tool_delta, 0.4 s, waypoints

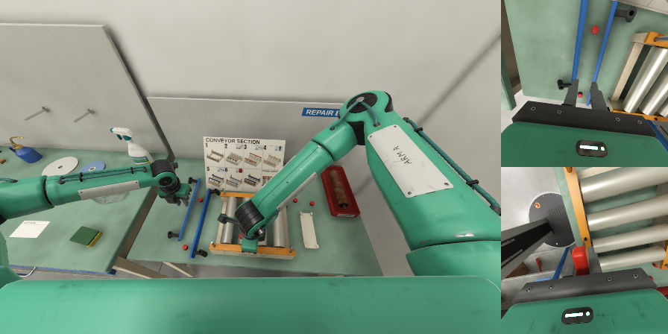R 2 634 187, -1 100 0, 11 0 99, 15. L -290 644 349, 1 100 1, 100 -1 -6, 24. Base. Camera 1676, 0 76 65, 100 0 0

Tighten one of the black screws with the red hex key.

R495502520500500500485 B500500500
